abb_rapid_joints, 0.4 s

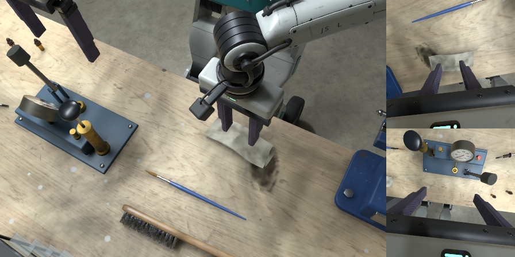R joints 123 20 -104 71 -60 98 -131, 507 -119 1070, 0 0 -100, 0 -100 0, 128. L joints -57 137 60 100 112 -80 45, 468 230 940, 2 0 -100, -7 -100 0, 48. Torso joints 292. Camera 741 382 1580, -33 -33 -89, -51 85 -13
T_ROB_R: MoveAbsJ [123.2,20.5,-104.3,71.5,-60.1,98.3,-130.8], vmax, fine, tool0;
T_ROB_R: g_MoveTo 128.0;
T_ROB_L: MoveAbsJ [-56.6,136.6,59.9,100.1,112.0,-80.1,44.8], vmax, fine, tool0;
T_ROB_L: g_MoveTo 47.5;
Set_torso [292.5];

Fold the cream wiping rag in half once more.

T_ROB_L: MoveAbsJ [-57.2,137.2,60.0,99.0,112.4,-80.6,41.7], vmax, fine, tool0;
